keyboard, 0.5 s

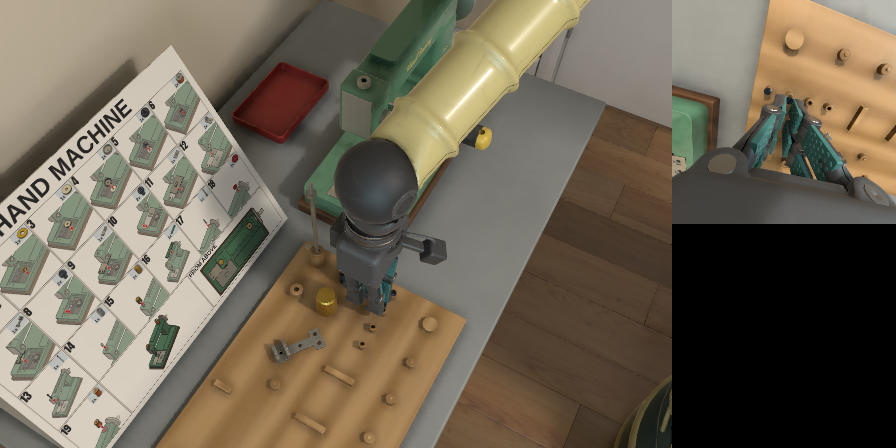R 37 794 443, 0 100 0, -50 0 -86, 8. Base. Camera 840, -1 82 57, 100 1 0

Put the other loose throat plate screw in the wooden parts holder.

> f5 x8
